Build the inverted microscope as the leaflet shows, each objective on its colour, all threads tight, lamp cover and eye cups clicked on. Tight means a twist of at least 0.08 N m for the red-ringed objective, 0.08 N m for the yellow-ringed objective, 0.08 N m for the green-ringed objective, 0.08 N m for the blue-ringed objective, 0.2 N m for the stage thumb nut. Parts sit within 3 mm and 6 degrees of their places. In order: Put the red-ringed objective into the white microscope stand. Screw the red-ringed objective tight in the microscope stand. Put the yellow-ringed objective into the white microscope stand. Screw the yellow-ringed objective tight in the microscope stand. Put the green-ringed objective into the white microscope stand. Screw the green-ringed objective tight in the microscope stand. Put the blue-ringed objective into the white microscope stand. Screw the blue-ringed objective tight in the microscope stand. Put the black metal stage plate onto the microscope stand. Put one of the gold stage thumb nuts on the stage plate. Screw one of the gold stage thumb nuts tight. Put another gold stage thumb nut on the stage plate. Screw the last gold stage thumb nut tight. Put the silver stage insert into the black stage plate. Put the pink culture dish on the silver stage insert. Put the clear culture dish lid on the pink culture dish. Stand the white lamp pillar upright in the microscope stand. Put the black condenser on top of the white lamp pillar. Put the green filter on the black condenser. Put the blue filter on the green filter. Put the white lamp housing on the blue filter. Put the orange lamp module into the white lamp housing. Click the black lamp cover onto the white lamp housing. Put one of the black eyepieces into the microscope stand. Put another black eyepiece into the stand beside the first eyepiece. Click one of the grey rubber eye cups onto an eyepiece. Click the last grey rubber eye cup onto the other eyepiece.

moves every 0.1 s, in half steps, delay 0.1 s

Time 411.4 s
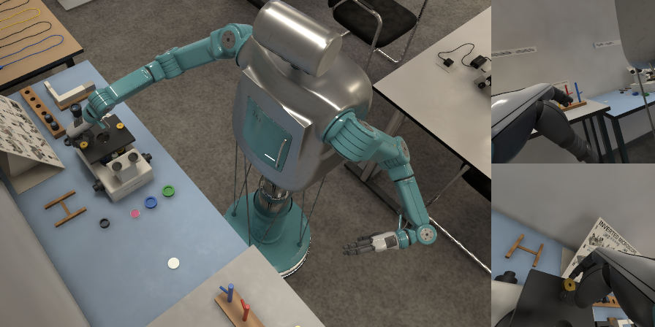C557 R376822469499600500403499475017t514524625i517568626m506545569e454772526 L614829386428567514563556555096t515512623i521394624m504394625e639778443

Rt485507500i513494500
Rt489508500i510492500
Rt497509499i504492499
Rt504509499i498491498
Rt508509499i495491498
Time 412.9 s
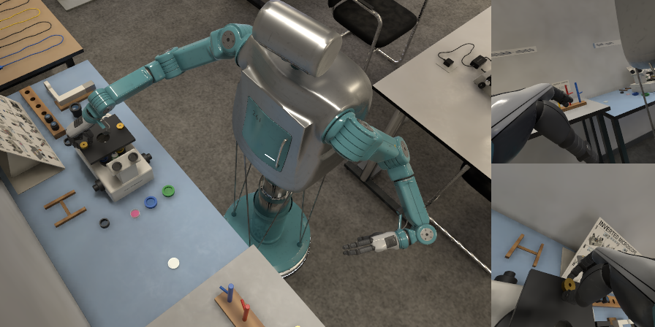C557 R376822469499600500403499475011t513528625i516564626m506545569e454772526 L614829386428567514563556555096t515512623i521394624m504394625e639778443

Rt503498500i499503500
Rt501497500i500504500
Rt497498499i504503499
Rt490500500i509500500
Rt486505500i513496500
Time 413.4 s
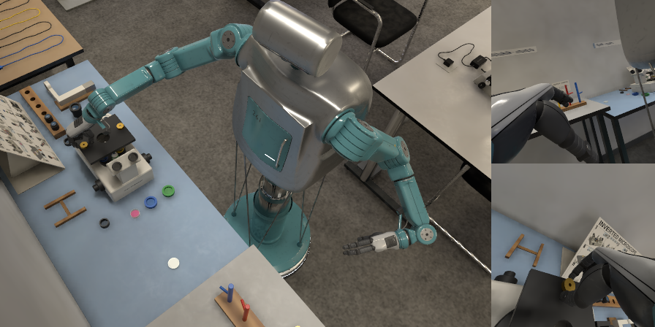C557 R376822469499600500403499475016t511525625i519567626m506545569e454772526 L614829386428567514563556555096t515512623i521394624m504394625e639778443

Rt487507500i513493500
Rt494508500i507492500
Rt501509499i500491499
Rt506510499i495491498
Rt508507499i495493498
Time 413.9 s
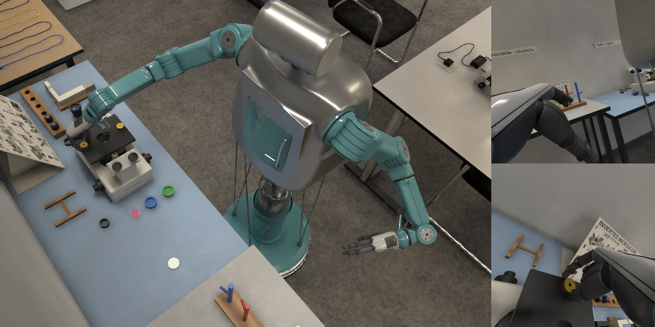C557 R376822469499600500403499475002t501534625i529558626m506545569e454772526 L614829386428567514563556555096t515512623i521394624m504394625e639778443

Rt507505500i495494499
Rt507505499i495495498
Rt509504499i495495498
Rt510505499i494496498
R500500500t511505499i494495498
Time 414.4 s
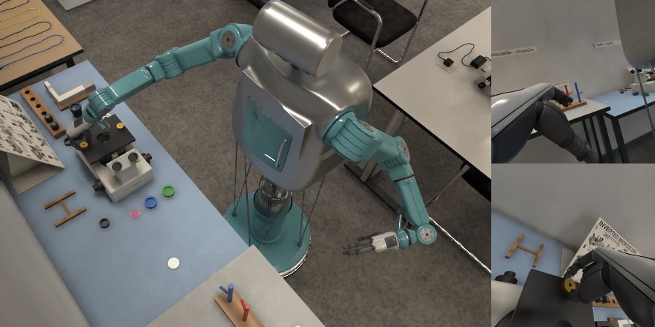C557 R376822469499600500403499475006t504531625i525560626m506545569e454772526 L614829386428567514563556555096t515512623i521394624m504394625e639778443

Rt511506499i494495498
Rt510507498i494494497
Rt509508498
Rt506501499i496500499
Rt504499500i498502500
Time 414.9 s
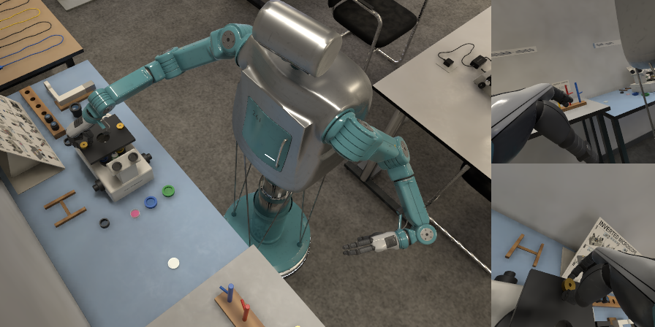C557 R376822469499600500403499475011t513528625i516564626m506545569e454772526 L614829386428567514563556555096t515512623i521394624m504394625e639778443

Rt502496500i499504500
Rt499497500i502503500
Rt493499500i507501500
Rt487503500i512497500
Rt485507500i513494500
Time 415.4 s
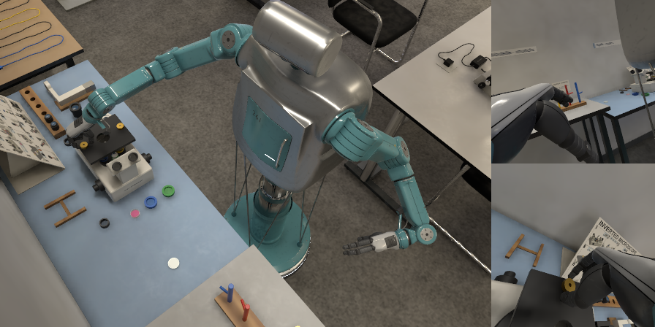C557 R376822469499600500403499475015t508525625i522567626m506545569e454772526 L614829386428567514563556555096t515512623i521394624m504394625e639778443

Rt490508500i509493500
Rt498509499i502492499
Rt506510499i497491498
Rt508509499i495491498
Rt508505500i496494499
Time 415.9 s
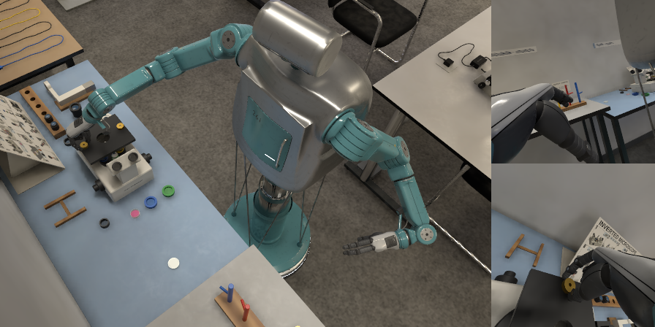C557 R376822469499600500403499475002t501534625i529558626m506545569e454772526 L614829386428567514563556555096t515512623i521394624m504394625e639778443

Ri496495499
Rt508504499i495495498
Rt509504499i494496498
Rt511504499i494496498
Rt512505499i494495498
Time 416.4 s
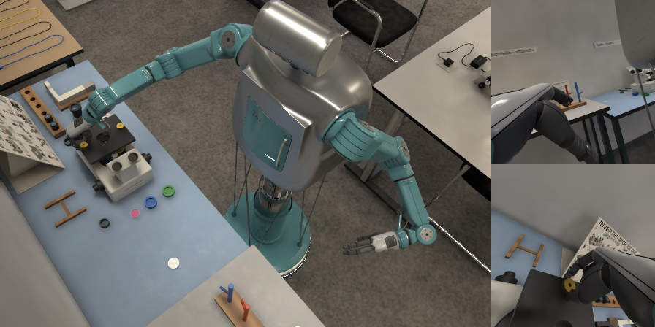C557 R376822469499600500403499475007t504531625i523561626m506545569e454772526 L614829386428567514563556555096t515512623i521394624m504394625e639778443

Rt511507498i494494497
Rt510508498i494493498
Rt508509498
Rt504500500i497501500
Rt503497499i500504499
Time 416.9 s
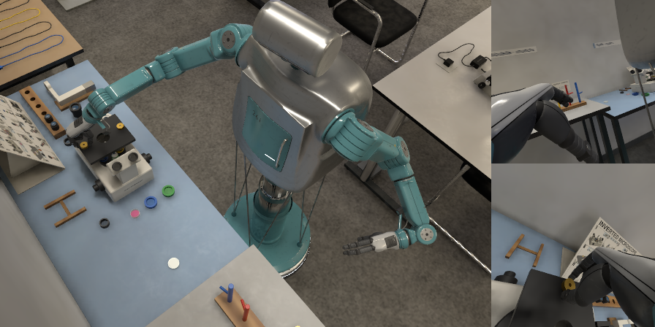C557 R376822469499600500403499475011t514528625i515564627m506545569e454772526 L614829386428567514563556555096t515512623i521394624m504394625e639778443

Rt501496499
Rt496498499i505502499
Rt489501500i510499500
Rt486506500i514495500
Rt487507500i512493500
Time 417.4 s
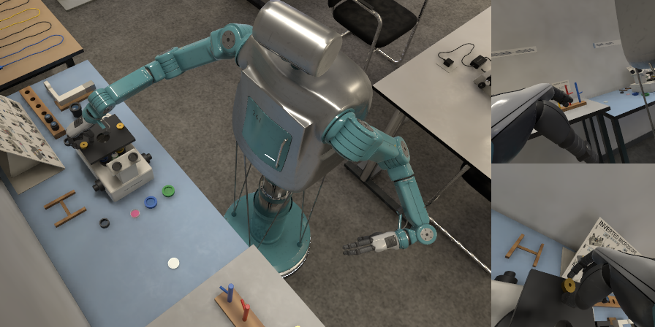C557 R376822469499600500403499475014t505526625i525566626m506545569e454772526 L614829386428567514563556555096t515512623i521394624m504394625e639778443

Rt495508500i505492500
Rt502509500i498491499
Rt507510499i495491498
Rt508506500i495494499
hold
Rt508505499i496495498
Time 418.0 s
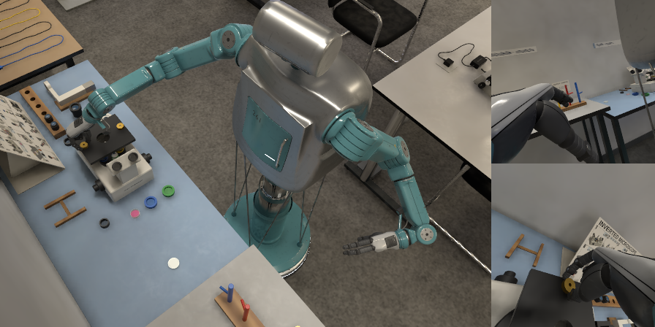C557 R376822469499600500403499475003t502534625i528558626m506545569e454772526 L614829386428567514563556555096t515512623i521394624m504394625e639778443

Rt509505499i495495498
Rt510504499i494496498
Rt511505499i493496498
Rt511506499i493495498
Rt511507498
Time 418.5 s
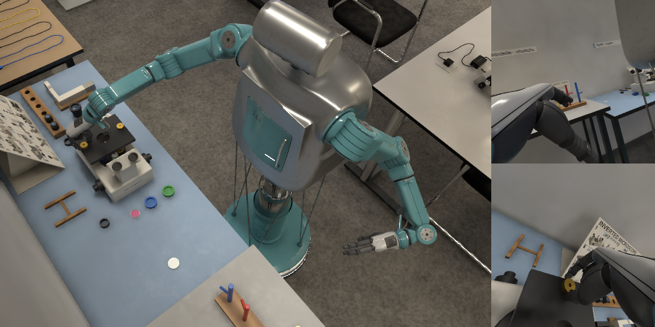C557 R376822469499600500403499475009t507529625i521562626m506545569e454772526 L614829386428567514563556555096t515512623i521394624m504394625e639778443

Ri496492498
Rt505501499i497500499
Rt503498499i498503499
Rt502496500i499504500
Rt498497500i502503500
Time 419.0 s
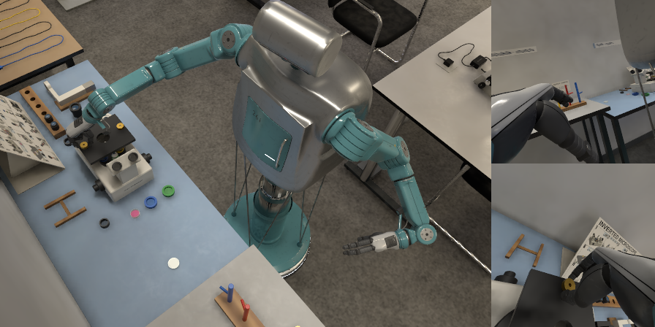C557 R376822469499600500403499475013t514527625i515565626m506545569e454772526 L614829386428567514563556555096t515512623i521394624m504394625e639778443

R500500500t492500500i508500500
Rt486504500i513496500
Rt486507500i514493500
Rt492508500i508493500
Rt500509500i501492499
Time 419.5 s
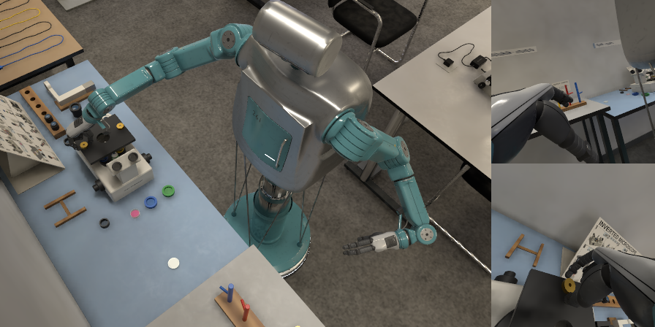C557 R376822469499600500403499475010t500529625i529563626m506545569e454772526 L614829386428567514563556555096t515512623i521394624m504394625e639778443

Rt506510499i496491498
Rt507509499i494491498
Rt507505500i495494499
Rt507505499i495495498
Rt509504499
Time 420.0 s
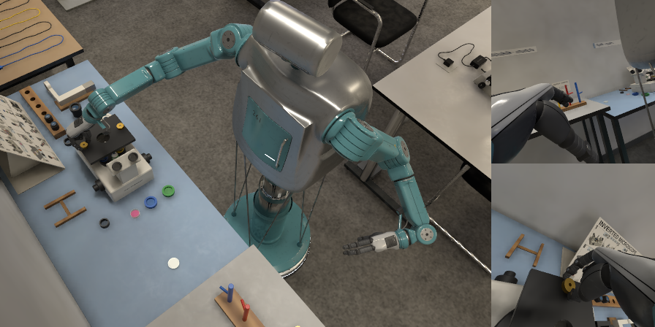C557 R376822469499600500403499475002t501534625i528558626m506545569e454772526 L614829386428567514563556555096t515512623i521394624m504394625e639778443

Rt510504499i495496498
Rt511505499i494496498
Rt511506499i493495498
Rt511507498i494494497
Rt510508498i495493498
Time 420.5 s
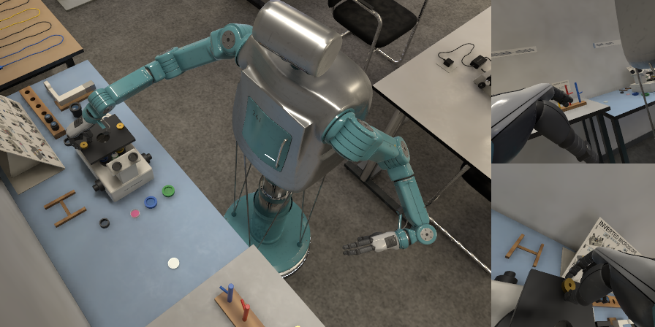C557 R376822469499600500403499475010t508529625i520563627m506545569e454772526 L614829386428567514563556555096t515512623i521394624m504394625e639778443

hold
Rt504499500i498501500
Rt502496499i500504499
Rt500496499
Rt494498500i506502500
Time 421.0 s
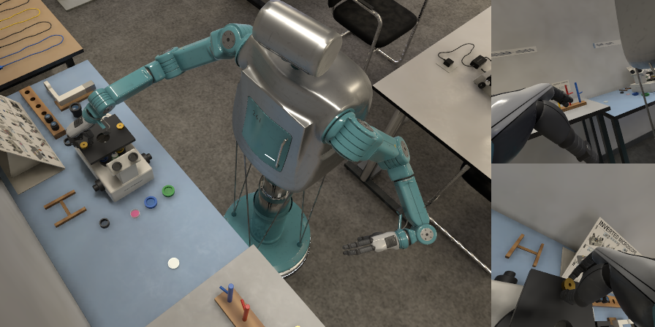C557 R376822469499600500403499475014t515526625i516566626m506545569e454772526 L614829386428567514563556555096t515512623i521394624m504394625e639778443

Rt488502500i511498500
Rt485507500i514494500
Rt489508500i510492500
Rt496509500i503492500
Rt503509500i497491499
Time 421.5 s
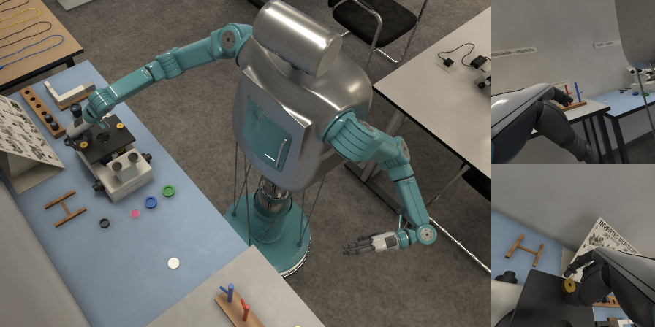C557 R376822469499600500403499475008t499530625i530561626m506545569e454772526 L614829386428567514563556555096t515512623i521394624m504394625e639778443

Rt507509499i495491498
Rt508506499i496494498
Ri496495498
Rt508505499i495495498
Rt509504499i494496498
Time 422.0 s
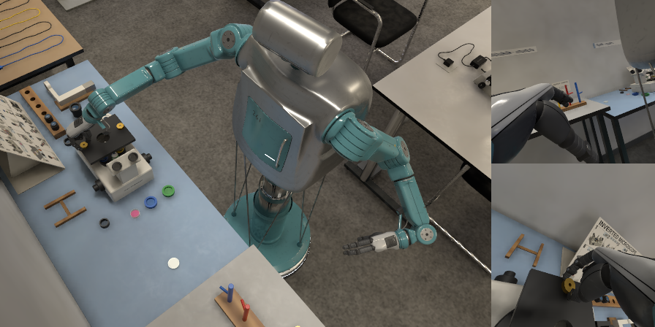C557 R376822469499600500403499475003t502533624i527558626m506545569e454772526 L614829386428567514563556555096t515512623i521394624m504394625e639778443

R500500500t510504499i494496498
Rt511505499i494495498
Rt511506499i494494498
Rt511508498i495493497
Ri496492498
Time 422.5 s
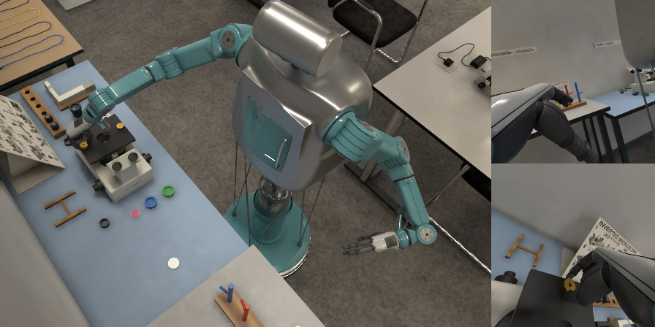C557 R376822469499600500403499475010t509528625i519563626m506545569e454772526 L614829386428567514563556555096t515512623i521394624m504394625e639778443

Rt505500499i497500499
Rt503497500i499503500
Rt501496500i500504500
Rt497498500i504503500
Rt490501500i509500500
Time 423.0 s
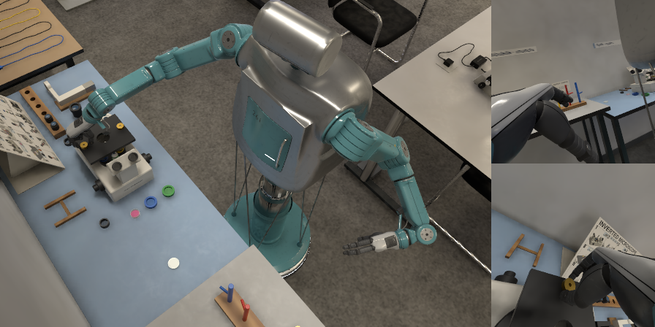C557 R376822469499600500403499475015t515525625i515567626m506545569e454772526 L614829386428567514563556555096t515512623i521394624m504394625e639778443

Rt486505500i513495500
Rt486507500i512493500
Rt493508499i506492499
Rt501509500i500492499
Rt507510499i496491498
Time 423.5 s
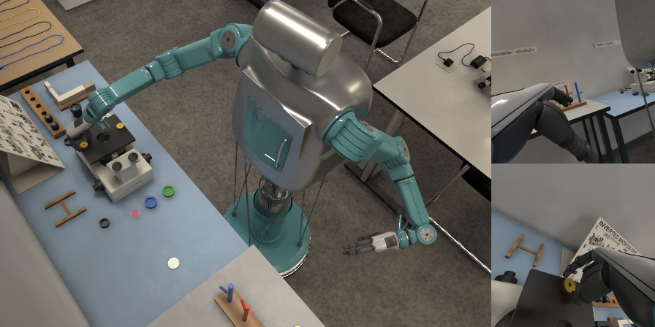C557 R376822469499600500403499475005t499532625i530560626m506545569e454772526 L614829386428567514563556555096t515512623i521394624m504394625e639778443

Rt508506500i495493499
Rt508505500
Ri496495498
Rt509504499i495495498
Rt510504499i494496498
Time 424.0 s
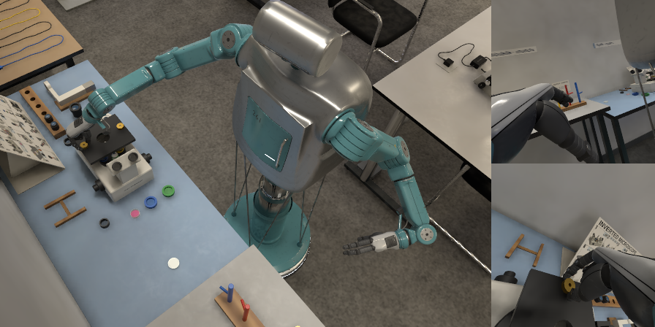C557 R376822469499600500403499475003t502533625i527558626m506545569e454772526 L614829386428567514563556555096t515512623i521394624m504394625e639778443

Rt511505498i493496497
Rt511506498i493495497
Rt511507498
Rt510508498i496492498
Rt506501500i497500500
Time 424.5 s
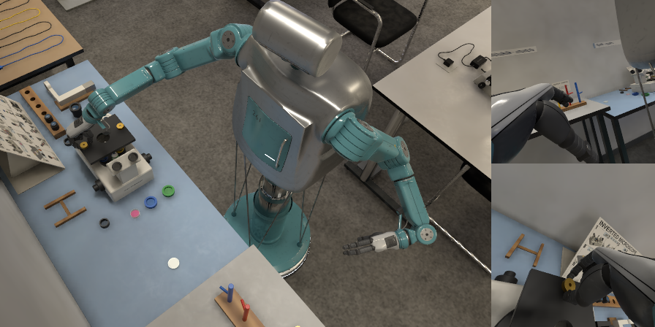C557 R376822469499600500403499475011t511528625i518564626m506545569e454772526 L614829386428567514563556555096t515512623i521394624m504394625e639778443

Rt503498500i498502500
Rt501496500i499504500
Rt499497500i502503500
Rt493499500i507501500
Rt487503500i512497500
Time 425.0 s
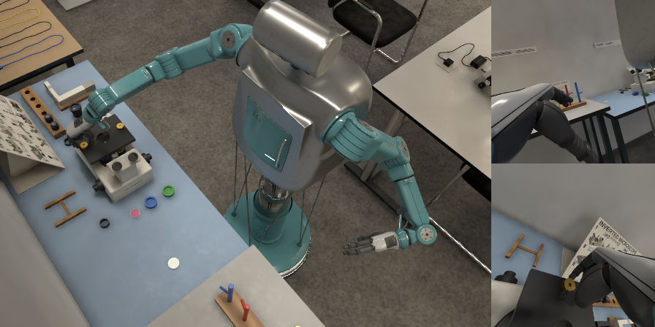C557 R376822469499600500403499475016t514525625i516568626m506545569e454772526 L614829386428567514563556555096t515512623i521394624m504394625e639778443

Rt485507500i513493500
Rt490508499i509492499
Rt498509499i502492499
Rt505509499i496491498
Rt508509499i495491498
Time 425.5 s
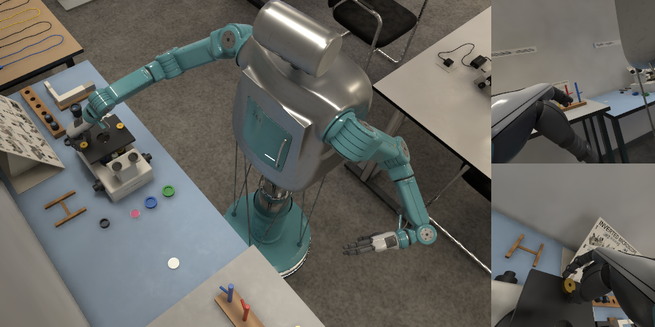C557 R376822469499600500403499475005t499532625i530560626m506545569e454772526 L614829386428567514563556555096t515512623i521394624m504394625e639778443

Rt508505500i496494499
Rt508505500i496495499
Rt508504499i495495498
Rt509504499i494496498
Rt511505499i494496498
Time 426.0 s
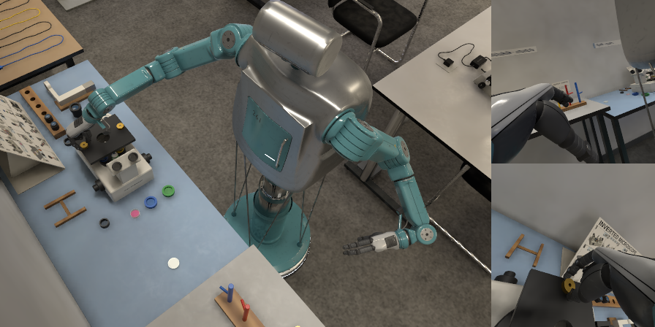C557 R376822469499600500403499475005t503532624i525560626m506545569e454772526 L614829386428567514563556555096t515512623i521394624m504394625e639778443

Rt511505499i494495498
Rt511507498i494494497
Rt511508498i495493498
hold
Rt505500500i498501500
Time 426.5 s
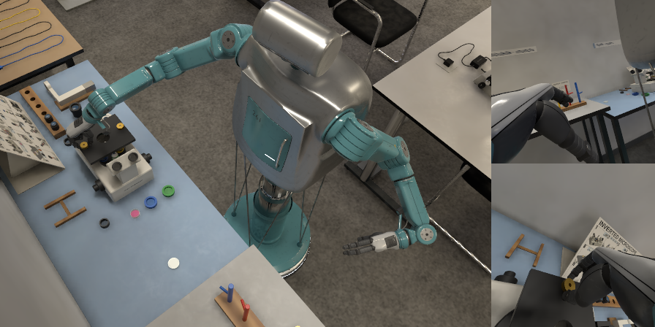C557 R376822469499600500403499475011t513528625i516564627m506545569e454772526 L614829386428567514563556555096t515512623i521394624m504394625e639778443

Rt502497499i499503499
Rt501496499i500504499
Rt495498500i504502500
Rt489501500i510499500
Rt485505500i513495500
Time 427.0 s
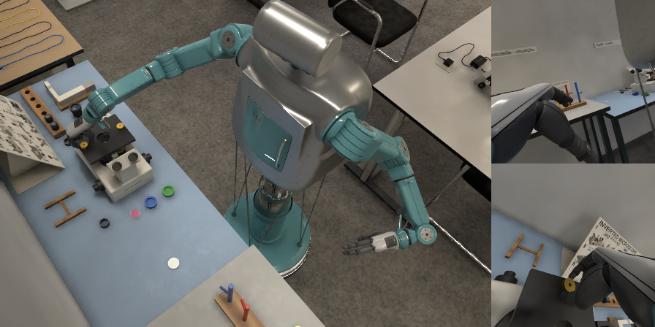C557 R376822469499600500403499475016t510525625i520567626m506545569e454772526 L614829386428567514563556555096t515512623i521394624m504394625e639778443

Rt488507500i512493500
Rt495508500i505492500
Rt503509500i499491499
Rt507510499i495490498
Rt508506500i495493498
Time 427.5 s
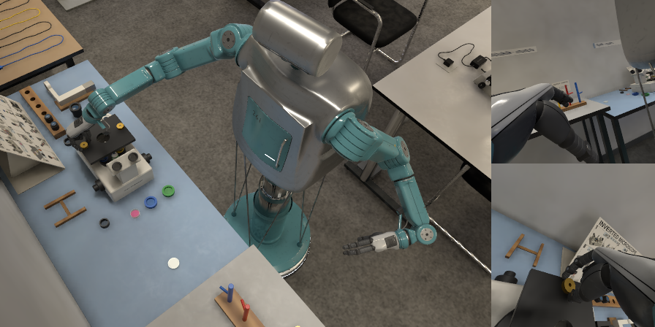C557 R376822469499600500403499475002t501534625i529557626m506545569e454772526 L614829386428567514563556555096t515512623i521394624m504394625e639778443

Ri495495498
Rt508505499
Rt509505499i495496498
Rt510505499i494496498
Rt511505499i494495498
Rt511506498i494494497
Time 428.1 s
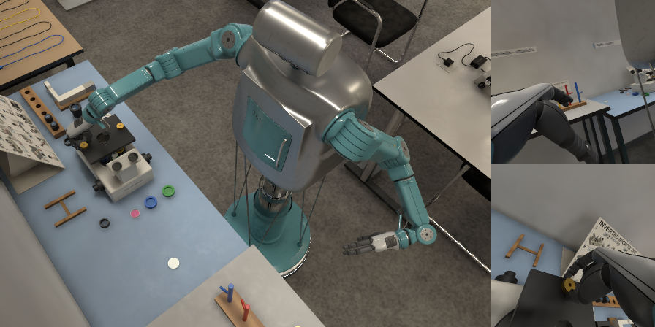C557 R376822469499600500403499475007t505531625i523561626m506545569e454772526 L614829386428567514563556555096t515512623i521394624m504394625e639778443

Rt510507498i494493498
Rt509508498
Rt505500500i496500500
Rt503498499i498502499
Rt502496499i500504499
